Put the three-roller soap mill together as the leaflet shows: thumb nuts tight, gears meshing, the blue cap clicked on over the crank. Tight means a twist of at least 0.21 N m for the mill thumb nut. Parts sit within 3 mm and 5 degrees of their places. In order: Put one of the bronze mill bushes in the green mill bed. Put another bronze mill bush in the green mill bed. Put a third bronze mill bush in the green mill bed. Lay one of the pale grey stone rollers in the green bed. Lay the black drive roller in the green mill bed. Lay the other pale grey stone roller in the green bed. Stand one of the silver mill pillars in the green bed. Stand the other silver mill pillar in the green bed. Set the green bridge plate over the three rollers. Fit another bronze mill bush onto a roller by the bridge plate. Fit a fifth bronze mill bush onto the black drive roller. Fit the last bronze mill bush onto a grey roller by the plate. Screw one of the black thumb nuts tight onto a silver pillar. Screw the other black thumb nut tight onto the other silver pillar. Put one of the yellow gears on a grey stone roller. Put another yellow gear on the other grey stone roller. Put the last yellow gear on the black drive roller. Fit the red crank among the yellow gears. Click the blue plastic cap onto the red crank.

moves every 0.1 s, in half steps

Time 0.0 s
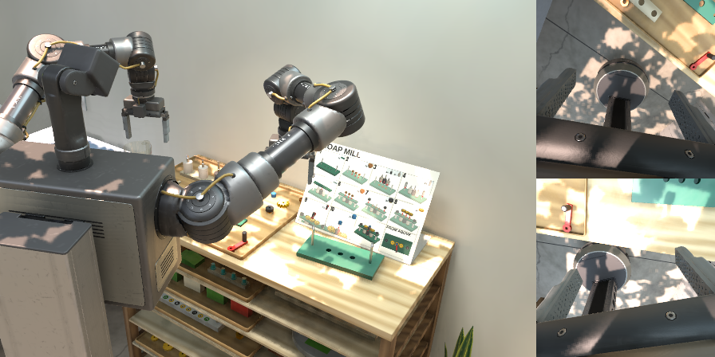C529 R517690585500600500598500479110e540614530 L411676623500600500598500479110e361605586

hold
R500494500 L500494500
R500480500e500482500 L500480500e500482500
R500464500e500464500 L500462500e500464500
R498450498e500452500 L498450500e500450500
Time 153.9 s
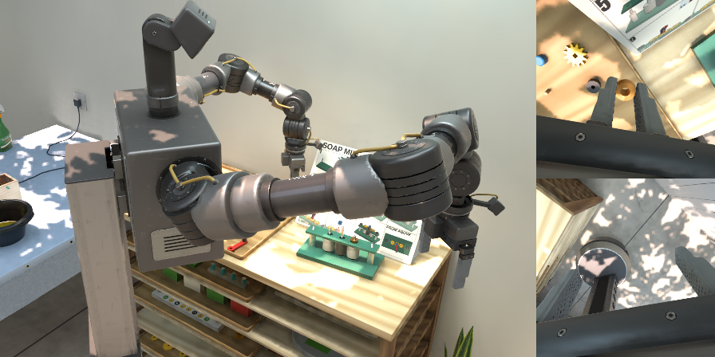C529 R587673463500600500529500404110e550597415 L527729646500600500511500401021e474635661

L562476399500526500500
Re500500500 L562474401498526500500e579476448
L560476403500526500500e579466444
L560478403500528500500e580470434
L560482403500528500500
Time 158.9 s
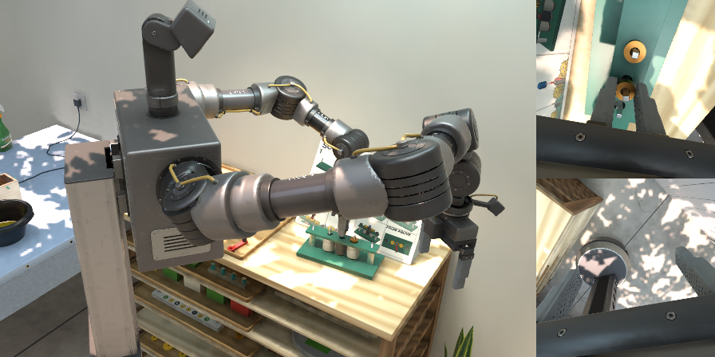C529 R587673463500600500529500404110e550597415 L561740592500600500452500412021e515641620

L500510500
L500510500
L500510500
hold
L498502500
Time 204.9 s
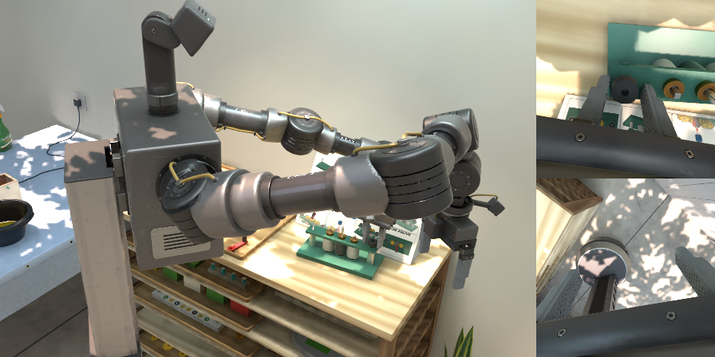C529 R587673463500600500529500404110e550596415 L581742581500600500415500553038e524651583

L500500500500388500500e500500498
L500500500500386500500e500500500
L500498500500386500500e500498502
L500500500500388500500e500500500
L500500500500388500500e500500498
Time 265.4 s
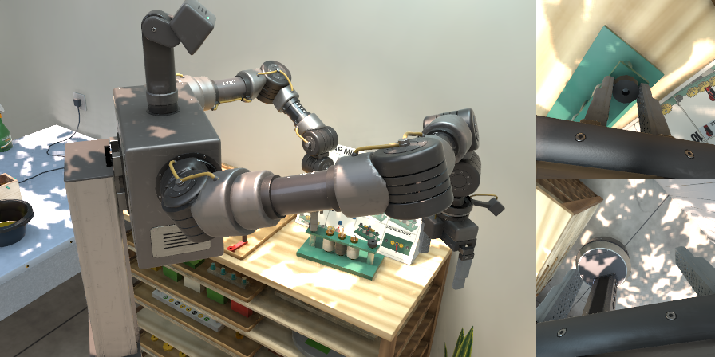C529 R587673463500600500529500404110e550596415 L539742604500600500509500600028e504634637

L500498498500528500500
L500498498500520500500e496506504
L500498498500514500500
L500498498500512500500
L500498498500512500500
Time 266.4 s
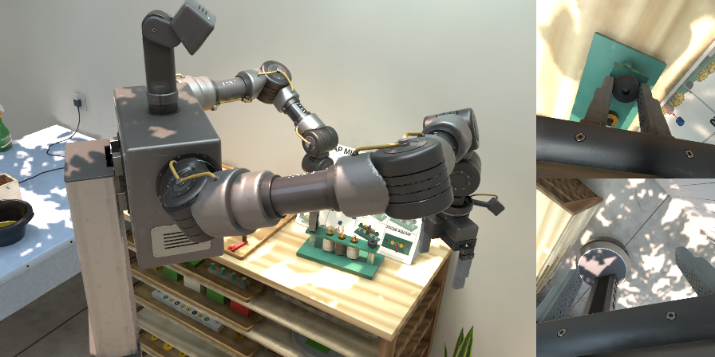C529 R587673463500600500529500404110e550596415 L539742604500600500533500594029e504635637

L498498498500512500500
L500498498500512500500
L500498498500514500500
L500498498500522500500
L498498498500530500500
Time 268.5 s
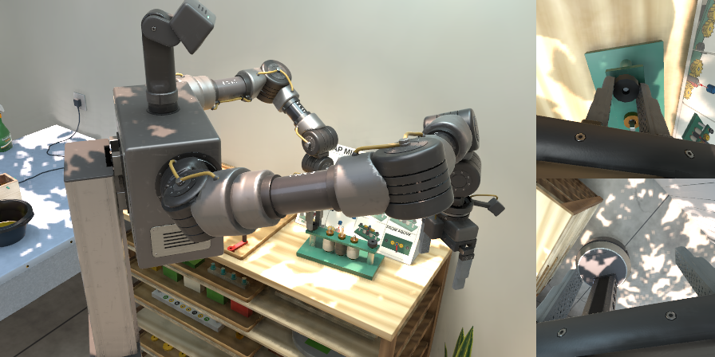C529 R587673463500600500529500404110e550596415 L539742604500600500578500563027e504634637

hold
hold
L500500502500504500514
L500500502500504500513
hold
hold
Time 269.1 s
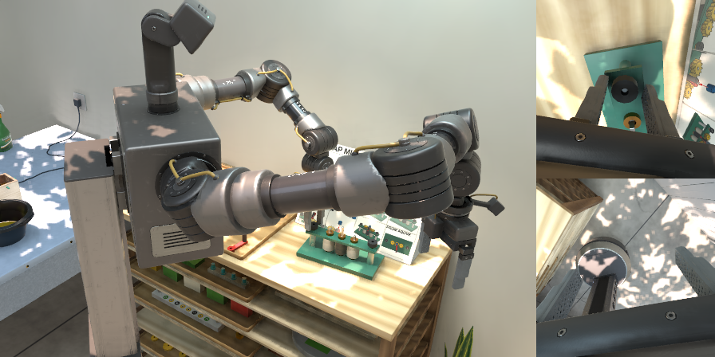C529 R587673463500600500529500404110e551596415 L539742604500600500579500562040e504634637

L500490498500500500500
L500476498500498500500
L490462507500486500503
L473458523500468500500
L456460542500452500509
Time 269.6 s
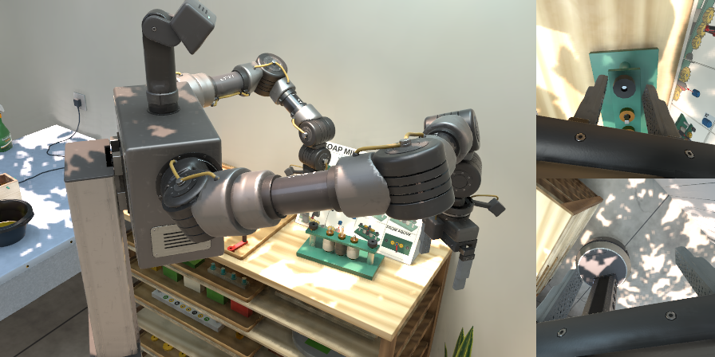C529 R587674463500600500529500404110e551596415 L536734607500600500568500573048e501630640

L443466559500444500500
L436474573500440500505
L435484581500438502500e418490564
L443490583500440500506e421488554
L451496589500440500500
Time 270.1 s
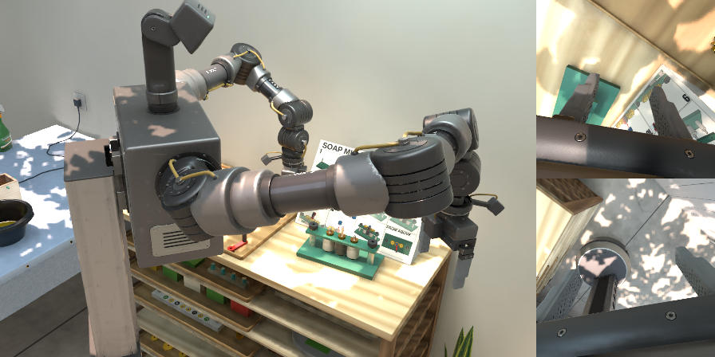C529 R587673463500600500529500404110e551596415 L520729626501600500522500598060e482626656

L461502594500440500500
L470506602500440502500
L480512603500442502500
L490520602500442500500
L497530598500442500500
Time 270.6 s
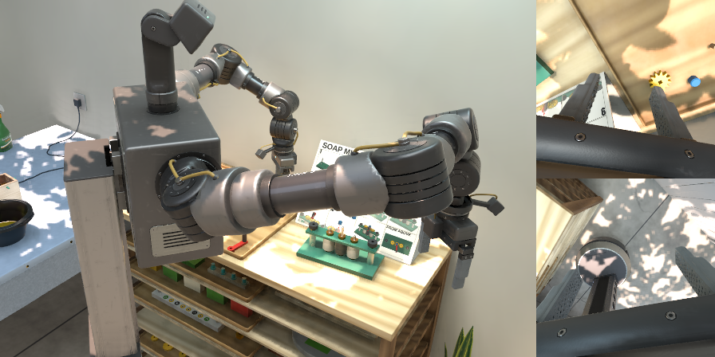C529 R587673463500600500529500404110e550596415 L515732652500600499469501595060e466629664

L505540594502442500500
L507552583502446500500
L510566567500452500500
L509572549500460500500
L508568531502470498500e527542485
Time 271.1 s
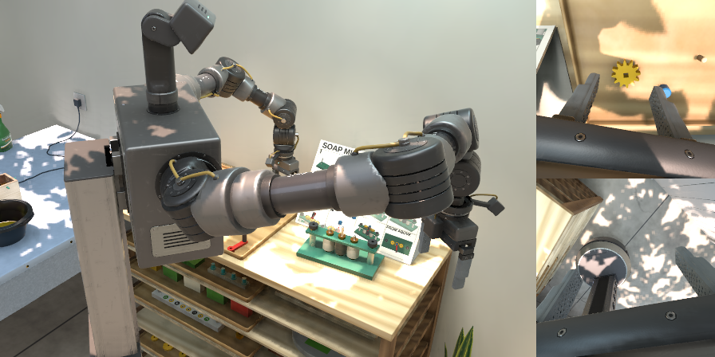C529 R587673463500600500529500404110e550596415 L517748670500600499432501573060e468639663

L505552514502482498500
L502532504
L500516500
L500506500
L500502500
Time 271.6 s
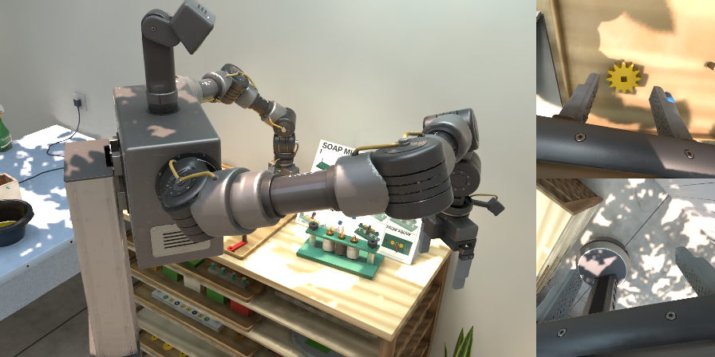C529 R587673463500600500529500404110e551596415 L517754671500600500428500570060e471644661

hold
hold
L500508500
L500516500
L500522498500502500500
L502526498
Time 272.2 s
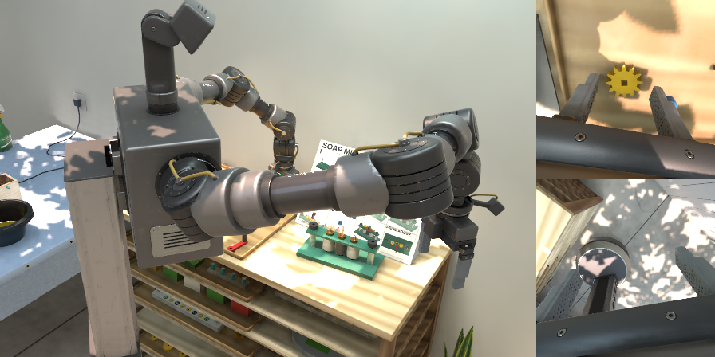C529 R587673463500600500529500404110e550596415 L517757671500600500429501570060e472646660

L502526500
L502522500500502500500
L500514500
L498510498
hold
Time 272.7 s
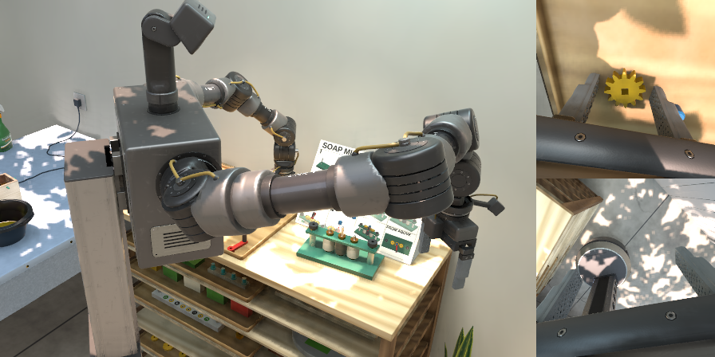C529 R587673463500600500529500404110e551596415 L517762671500600500430500571060e473650658

hold
hold
L500500500500500500473
hold
hold
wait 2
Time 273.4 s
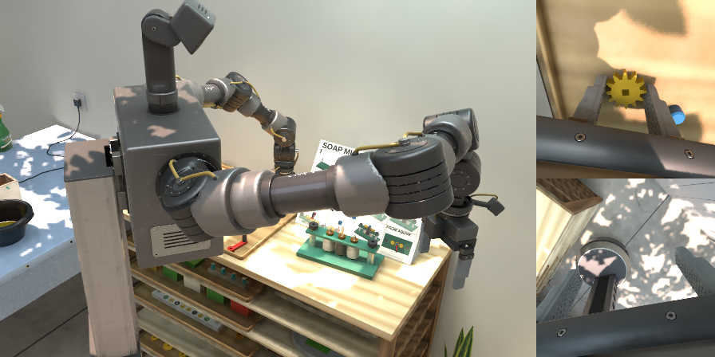C529 R587673463500600500529500404110e551596415 L517762671500600500430500571043e473650658

hold
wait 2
L500486500
L500472500500498500500
L498452494500490500500
L497438482500482500500
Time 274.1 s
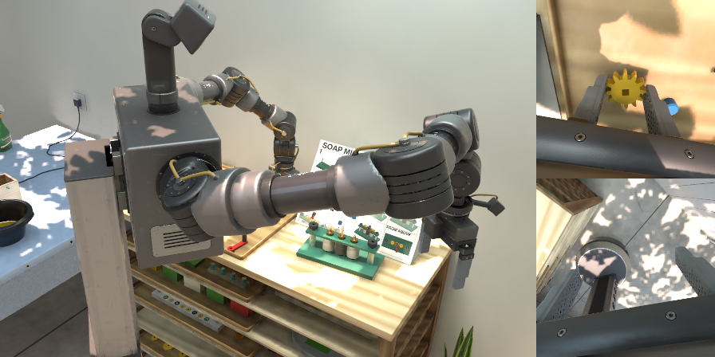C529 R587673463500600500529500404110e550596415 L517755670500600500426500568043e472647660

L499428454500468500500
L502428428500456502500
L505438410500450502500
L507450402500450502500e508478498
L514458397498450500500e520482493
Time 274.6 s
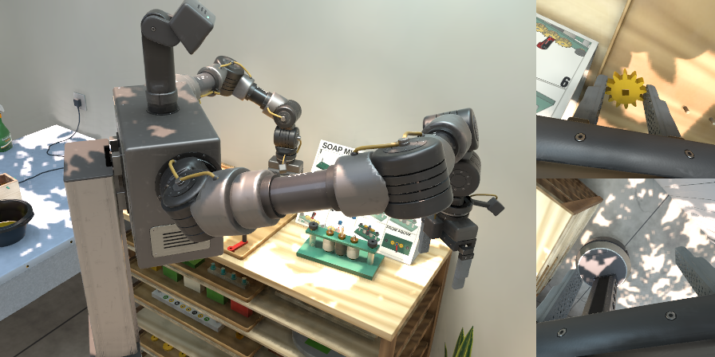C529 R587673463500600500529500404110e550596415 L518739650500600501406500534043e467638663

L520464395498450500500
L526468399498450502500
L532470402500450502500
L543470404500450500500
L553472405500450500500
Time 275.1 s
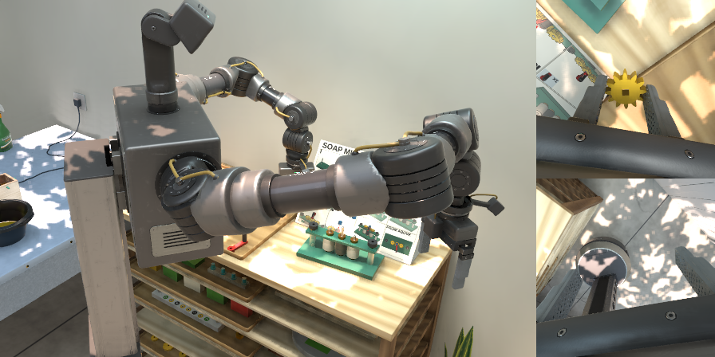C529 R587673463500600500529500404110e551596415 L527731625501600500400501490043e479637657

L561476405498448500500e583494445
L567482410500448500500e588480435
L573486416500446500500e588482427
L575492420500446500500
L570500432498446500500e564506431
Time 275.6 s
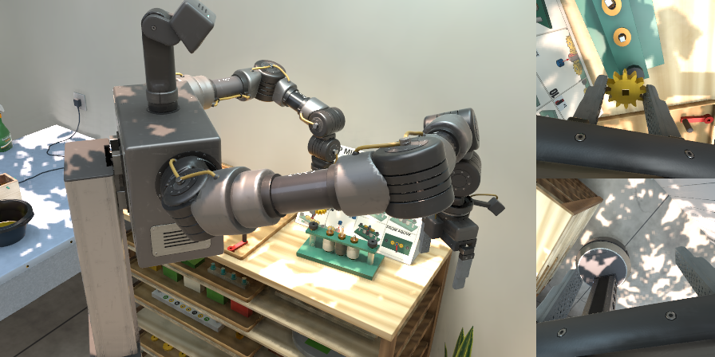C529 R587673463500600500529500404110e551596415 L544728603500600500416500446043e500635640

L561512445500448500500e556500433
L540524468500462498500e535506456
L517534489500480498500
L500532500
L498518504
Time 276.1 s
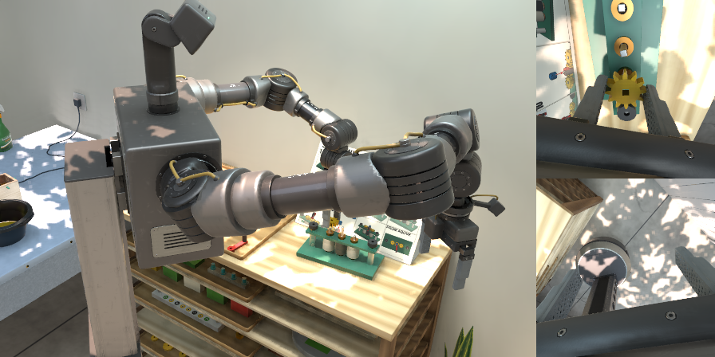C529 R587673463500600500529500404110e550596415 L551734597500600500430500428043e508638630

hold
hold
hold
L500500500
L500504500
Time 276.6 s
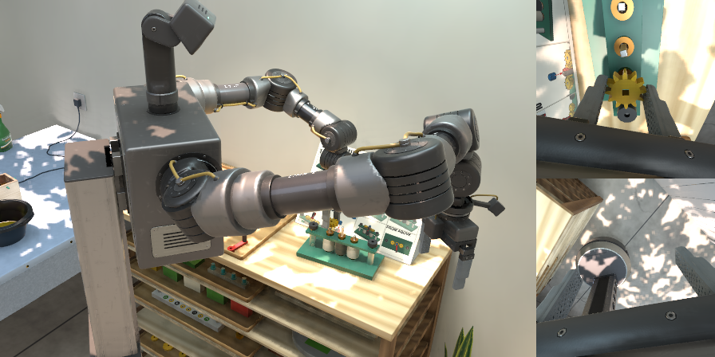C529 R587673463500600500529500404110e550596415 L551735597500600500430500428043e508638631

L500508502
L500508500
L500508500
L500508500
L500508500
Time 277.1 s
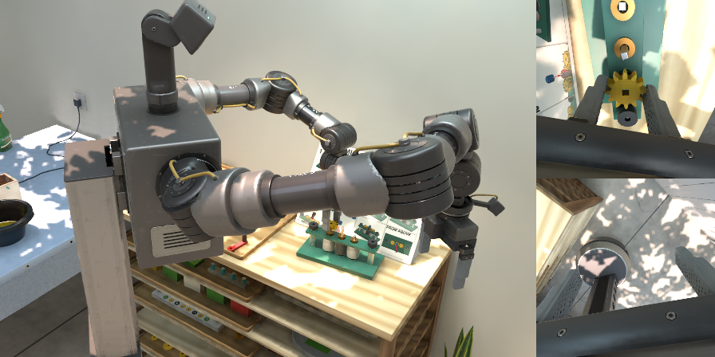C529 R587673463500600500529500404110e550596415 L552737597500600500430500428043e508640630

L500508500
L498508500
L498506500
L498504500
L500504500
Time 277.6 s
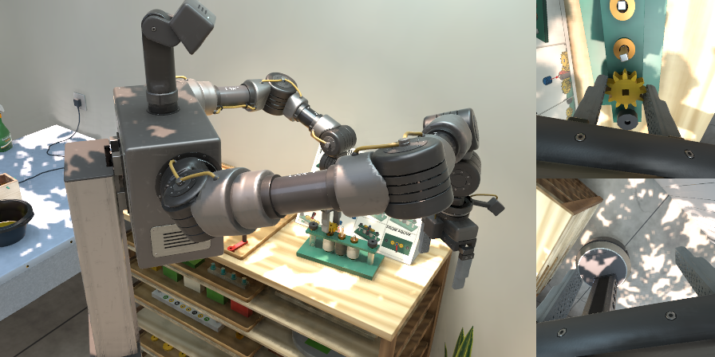C529 R587673463500600500529500404110e550596415 L551739597500600500430500428043e508641630

L500504500
hold
L500504500
L500506500
L500508500500498500500
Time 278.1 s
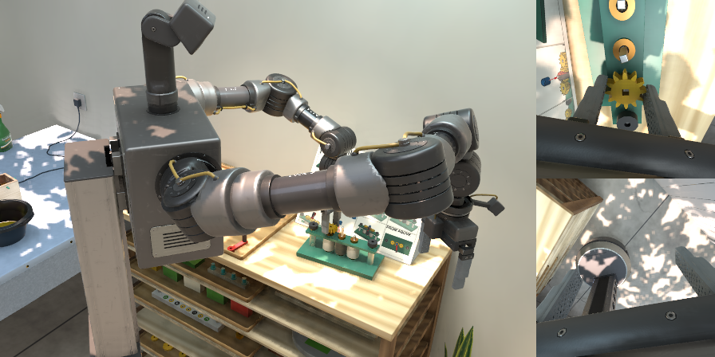C529 R587673463500600500529500404110e550596415 L551740597500600500430500428043e508642630

L500508500
L500510498
L500510500
L500508500
hold
hold
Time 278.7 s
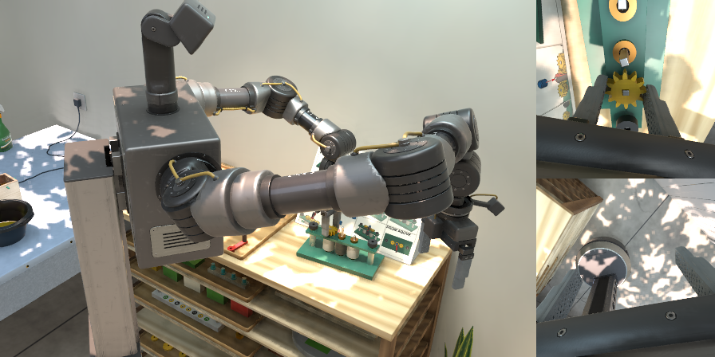C529 R587673463500600500529500404110e550596415 L551742597500600500431500428043e509643629

L500500500
hold
hold
hold
L500500500500500500514
L500500500500500500512
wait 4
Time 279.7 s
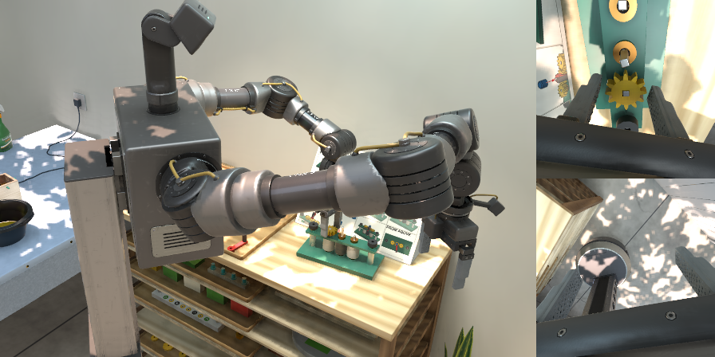C529 R587673463500600500529500404110e550596415 L552742597500600500431500428055e509643629

L498494500
L498478500
L494462502
L481450511
L458452526500500500505
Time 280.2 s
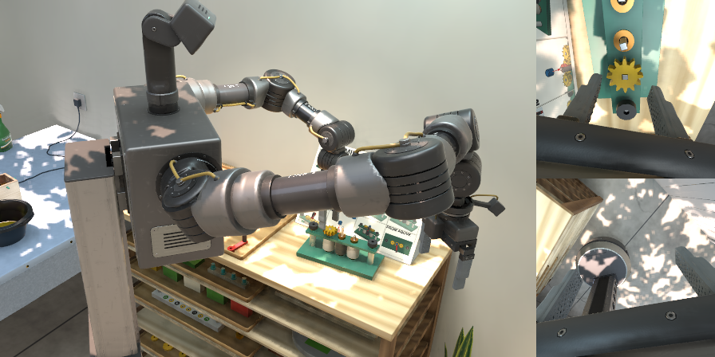C529 R587673463500600500529500404110e550596415 L549734598500600500431500428055e507639632

L429468544
L407488557500498502500
L396502562e420494578
L396506560e416498571
L397508558e412496567
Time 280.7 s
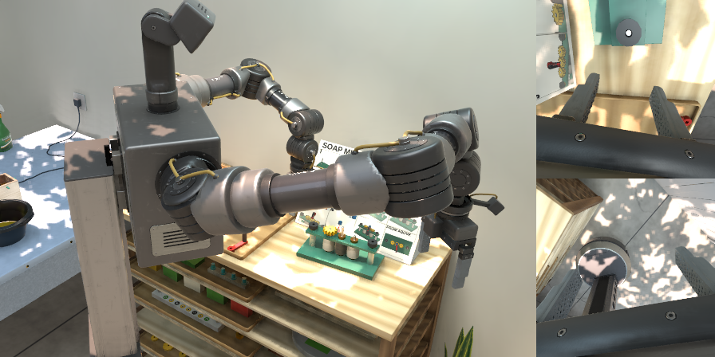C529 R587673463500600500529500404110e551596415 L525732613500600500432500427060e490636650

L397510556
L395510558
L396508560500498500500
L396510560
L397512558
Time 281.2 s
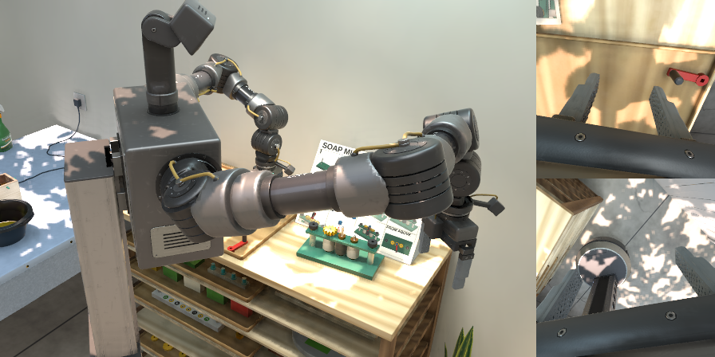C529 R587673463500600500529500404110e550596415 L499734628500600500432500427060e463637665

L397512558
L398514560
L399514558
L399516556500498500500
L401518557
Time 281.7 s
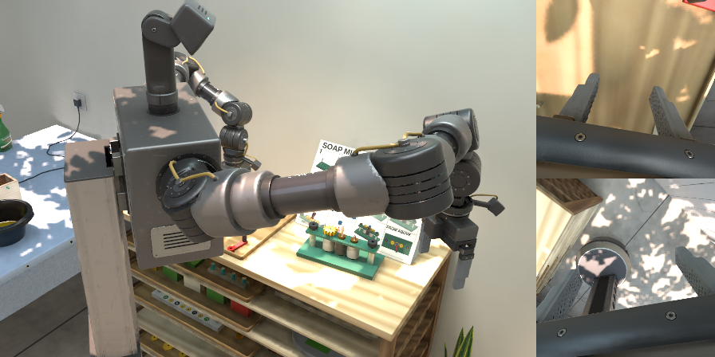C529 R587673463500600500529500404110e550596415 L473738643500600500433500426060e431637670

L401520557
L399520558
L399520558
L398522560500498500500
L401522559
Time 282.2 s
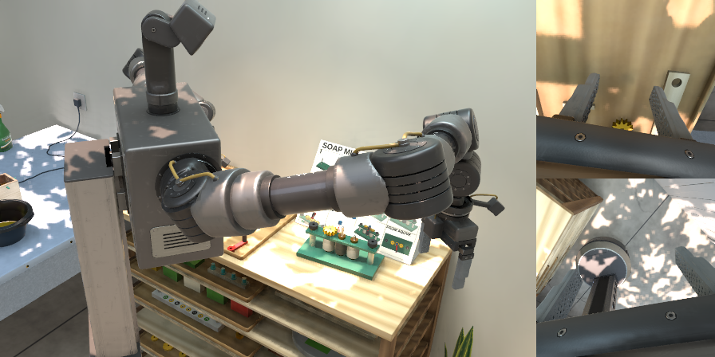C529 R587673463500600500529500404110e550596415 L447744658500600500433500425060e403634666

Re500500498 L403522559e425488472
L403522557e436492470
L409524553500498500500
L415524547
L432526538
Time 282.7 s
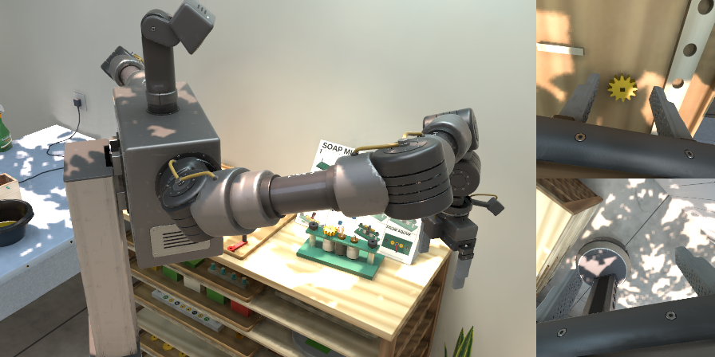C529 R587673463500600500529500404110e551596415 L423750672500600499434500425060e388631660

L456526526
L479524513e514500509
L494516506e518500509
L500508500e512498507
hold
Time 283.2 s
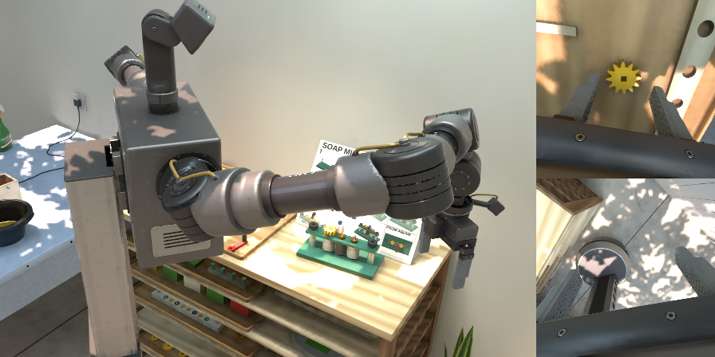C529 R587673463500600500529500404110e551596415 L419754674500600500434500425060e390631661

hold
hold
L502510500
L504522502
L506530502e537510518
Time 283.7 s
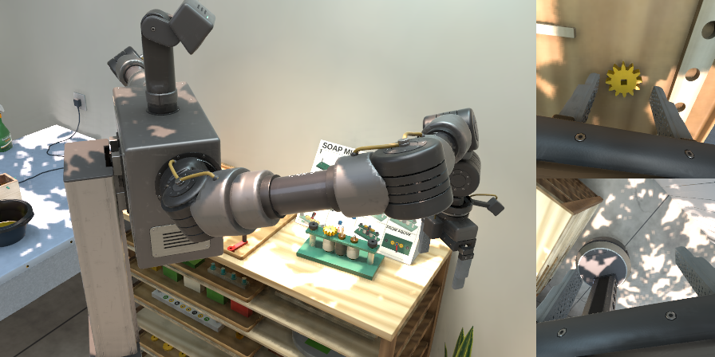C529 R587673463500600500529500404110e551596415 L420757675500600500434500425060e392632662

L504530502e541510518
L502524500e533510514
L502516498502500500500
L500508498
hold
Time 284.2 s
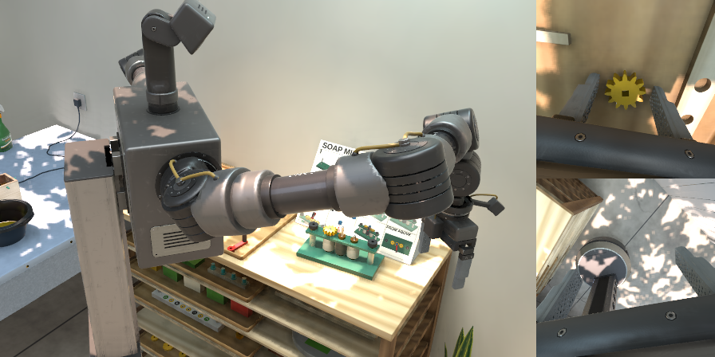C529 R587673463500600500529500404110e551596415 L420762675500600500434500425060e399634665

hold
L500500500500500500473
hold
hold
hold
hold
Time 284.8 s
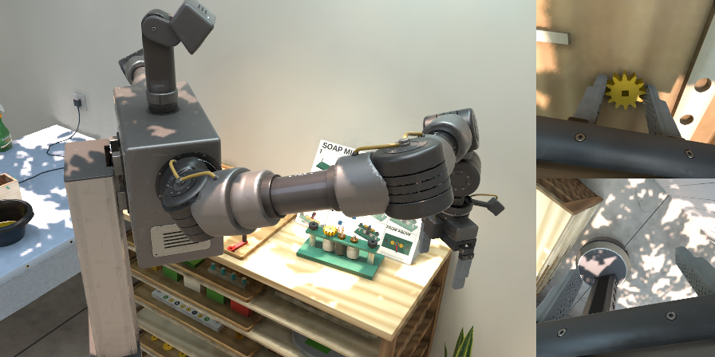C529 R587673463500600500529500404110e551596415 L420762675500600500434500425043e399634665

hold
hold
hold
L502486500
L506470498e482482495
Re500498500 L521458487e480478493
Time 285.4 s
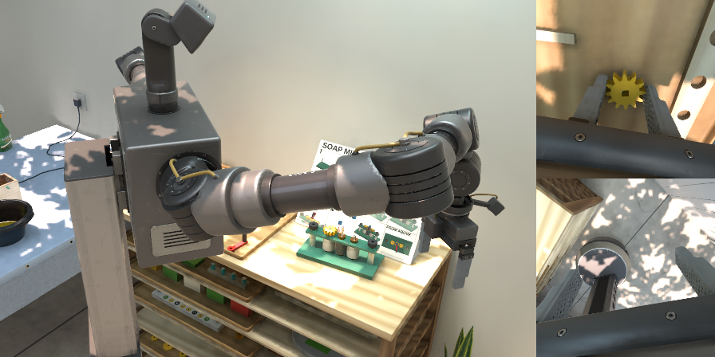C529 R587673463500600500529500404110e551596415 L421758674500600500434500425043e397632664

L540454474
L564454462
L583454453
L595460447498502500500
L599464445
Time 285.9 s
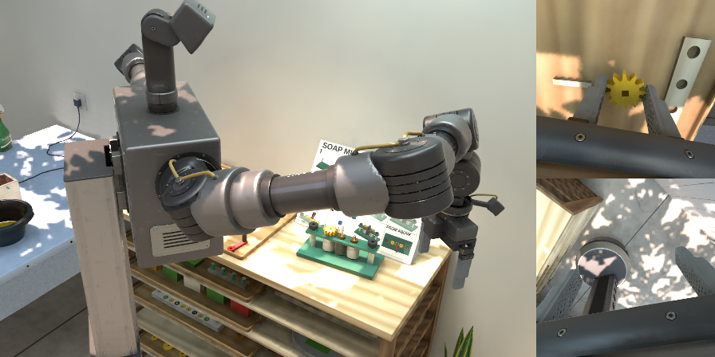C529 R587673463500600500529500404110e551596415 L440747663500600500433500425043e398630664

L601468444
L601472442
L601474442
L599476443
L601478442500502500500
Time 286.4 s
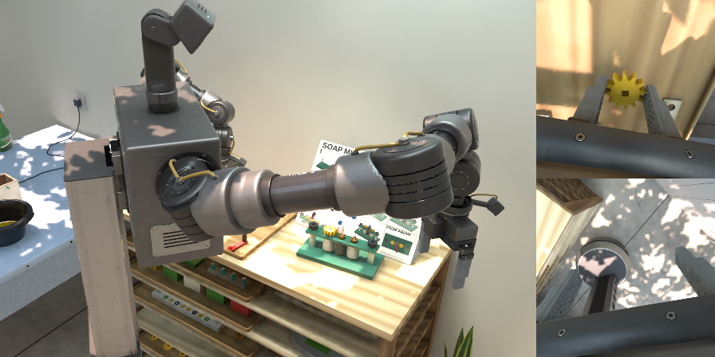C529 R587673463500600500529500404110e551596415 L466740649500600500433500425043e416637669

L600480439
L600478437e620514503
L602478438
L604478438
L602482438
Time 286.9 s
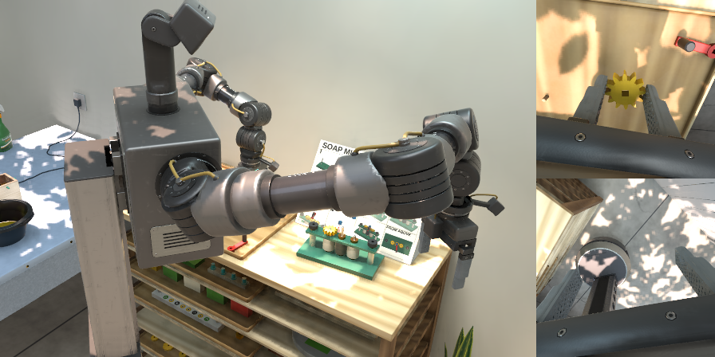C529 R587673463500600500529500404110e550596415 L492734633500600500433500426043e446641669

L601482442500502500500e624492471
L601482442e624478463
L603482442e621476455
L604486440e615478446
L601486442e610474440
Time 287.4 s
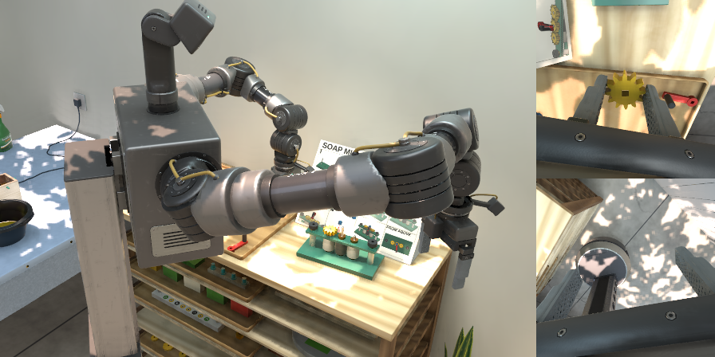C529 R587673463500600500529500404110e551596415 L518730618500600500432500426043e477637658

L601486442
L601488442500502500500
L600488439
L598490439
L598492439e577492418
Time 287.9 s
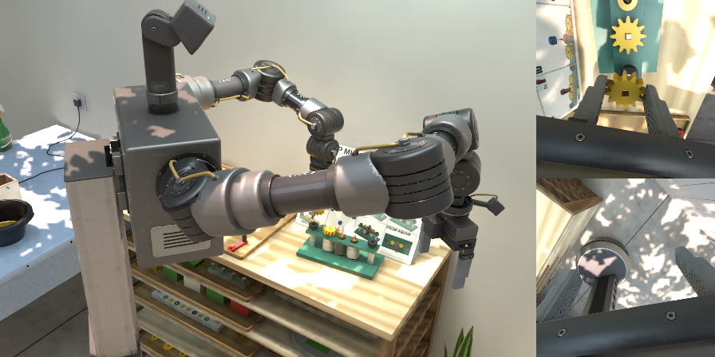C529 R587673463500600500529500404110e550596415 L544727602499600500432499427043e500635641

L598494439e573482410
L597496441500502498500e571480404
L597500445
L585506455
L556524471
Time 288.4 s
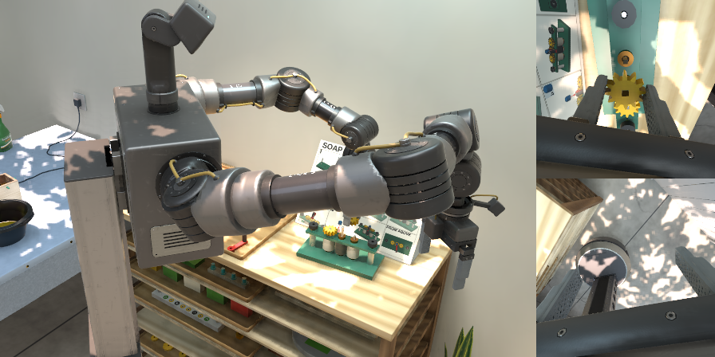C529 R587673463500600500529500404110e551596415 L567728588499600500431499428043e517633616

L525538487
L504536498
L498522500
hold
hold
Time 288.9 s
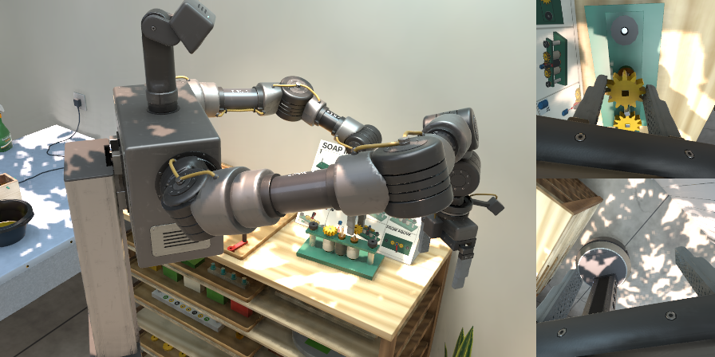C529 R587673463500600500529500404110e551596415 L569734588500600500431500428043e519638611

hold
L500502500
L500506500
L500510500
L500510500
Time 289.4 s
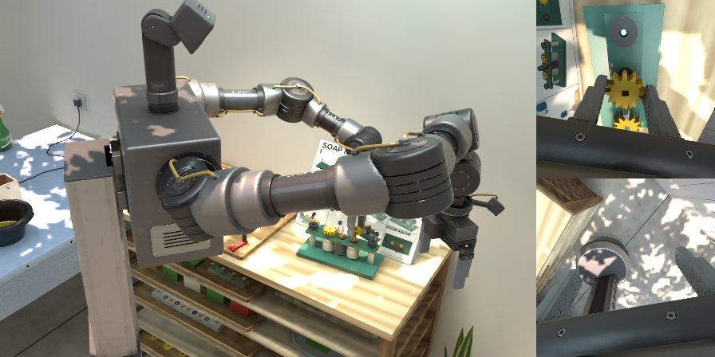C529 R587673463500600500529500404110e551596415 L569735587500600500431500428043e519639610

L500510500
L500508500
L500508500
L500508500
L500508500
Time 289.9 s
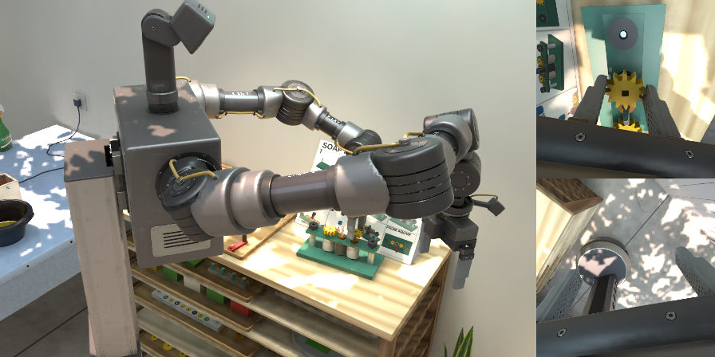C529 R587673463500600500529500404110e551596415 L569738587500600500431500428043e519640609

hold
L500502500
L500502500
hold
L500502500
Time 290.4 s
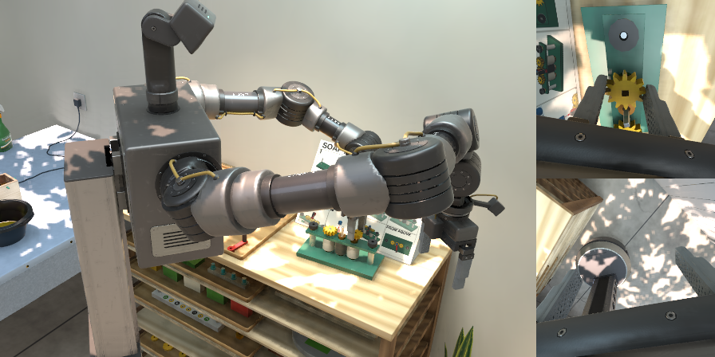C529 R587673463500600500529500404110e551596415 L569738587500600500431500428043e519641609

L500504500
L498508500
L498508500
L498508500
L500508500
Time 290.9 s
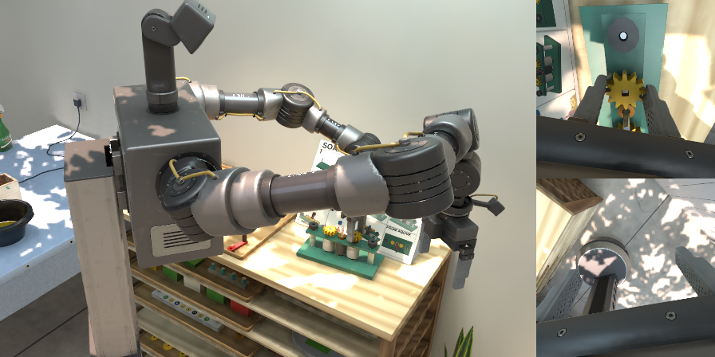C529 R587673463500600500529500404110e551596415 L569740587500600500431500428043e519642609

L500510500
hold
L500502500
hold
L500500500
hold
L500500500500500500514
L500500500500500500512
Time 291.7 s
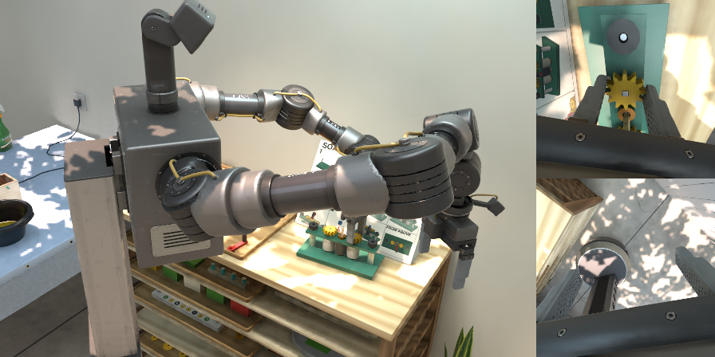C529 R587673463500600500529500404110e551596415 L569741587500600500431500428043e519643608

hold
hold
L500496500
L498482500
L494466504
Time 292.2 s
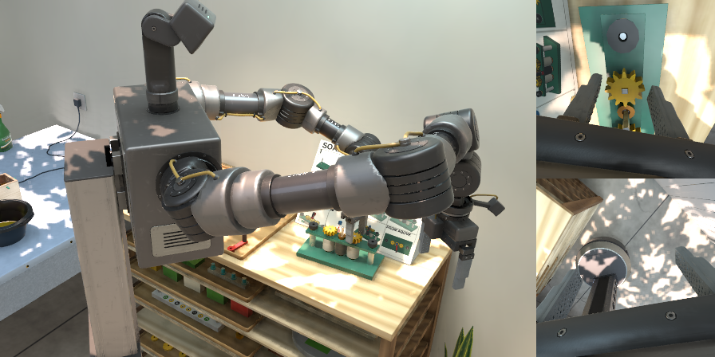C529 R587673463500600500529500404110e551596415 L569739587500600500431500428055e519643609

L473456517500502500500
L450456531500506500503
L427466550500506500500e459462590
L410478563500506500500
L402486569500506502494
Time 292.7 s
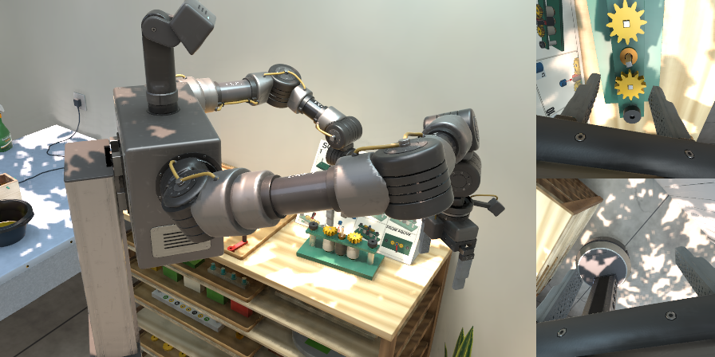C529 R587673463500600500529500404110e550596415 L553731598501600501428501431058e511634627

L402492569498506502500
L404498567500506502500
L408502567
L408502569500504500500
L406502573500504500500e410490571
